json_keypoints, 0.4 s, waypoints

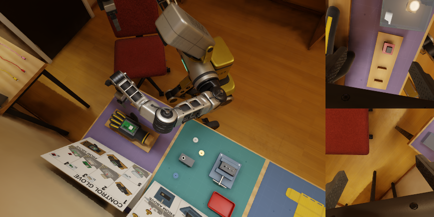R 371 -281 1130, 0 0 -100, 0 100 0, 110. L 444 28 885, 0 0 -100, -78 -63 0, 100. Base. Camera 336 496 1778, -5 -36 -93, -94 32 -8
{"right": {"points": [371.3, -281.2, 1249.8, 371.3, -346.2, 1129.8, 371.4, -216.2, 1129.8]}, "left": {"points": [443.4, 27.7, 1005.2, 396.8, -9.5, 885.0, 490.3, 66.1, 885.5]}, "base": [0.0, 0.0, 0.000]}

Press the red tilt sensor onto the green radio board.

{"right": {"points": [372.0, -280.4, 1249.9, 372.0, -345.3, 1129.9, 372.1, -215.3, 1129.9]}, "left": {"points": [435.5, 5.7, 973.2, 389.4, -32.7, 853.2, 482.1, 43.9, 853.3]}, "base": [-0.1, -0.1, -0.001]}
